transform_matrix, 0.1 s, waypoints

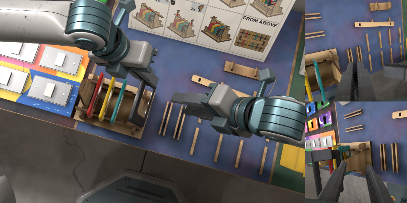R 452 -23 200, 10 63 -77, -25 -73 -63, 41. L 485 67 205, -1 -43 -90, -1 -90 43, 7. Base. Camera 269 17 1001, 21 4 -98, 27 -96 2
right matrix: 0.964 -0.248 0.098 0.452 -0.253 -0.734 0.630 -0.023 -0.084 -0.632 -0.771 0.200; gripper: 0.041
left matrix: 1.000 -0.011 -0.009 0.485 -0.014 -0.901 -0.433 0.067 -0.003 0.433 -0.901 0.205; gripper: 0.007
base: 0.000 0.000 0.000

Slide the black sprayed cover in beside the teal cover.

right matrix: 0.604 -0.776 0.182 0.504 -0.779 -0.526 0.341 -0.123 -0.169 -0.347 -0.923 0.137; gripper: 0.036
left matrix: 1.000 -0.009 0.001 0.486 -0.009 -0.999 -0.033 0.104 0.001 0.033 -0.999 0.192; gripper: 0.000
